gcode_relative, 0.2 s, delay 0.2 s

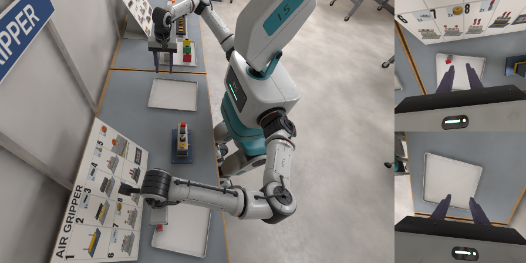R 419 -266 1030, 0 0 -100, 99 -17 0, 58. L 513 397 989, -1 -1 -100, -16 -99 1, 37. Base. Camera 499 542 1676, -21 -52 -83, -97 22 10

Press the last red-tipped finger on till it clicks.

T2 G91 G1 X4.0 Y9.3 Z-6.8 A-0.3 B-0.1 C0.4 S36.9
